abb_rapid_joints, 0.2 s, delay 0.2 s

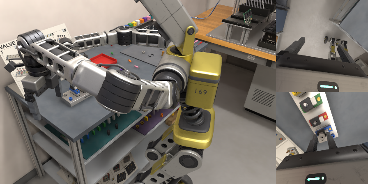R joints 89 2 -91 44 -90 89 168, 576 -34 96, 0 0 -100, -81 59 0, 31. L joints -14 124 28 95 124 -96 20, 385 383 317, 0 0 -100, 0 -100 0, 110. Torso joints 383. Base. Camera -65 878 805, 24 -77 -59, -95 -30 1
T_ROB_R: MoveAbsJ [88.9,1.9,-90.6,43.8,-90.4,88.7,168.1], vmax, fine, tool0;
T_ROB_R: g_MoveTo 30.7;
T_ROB_L: MoveAbsJ [-14.3,124.3,28.0,94.8,124.1,-96.3,19.7], vmax, fine, tool0;
T_ROB_L: g_MoveTo 110.0;
Set_torso [383.3];
Set_base [0.0,0.0,0.0];

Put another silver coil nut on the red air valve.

T_ROB_R: MoveAbsJ [93.1,11.4,-88.9,56.2,-88.6,93.0,164.3], vmax, fine, tool0;
T_ROB_R: g_MoveTo 35.7;
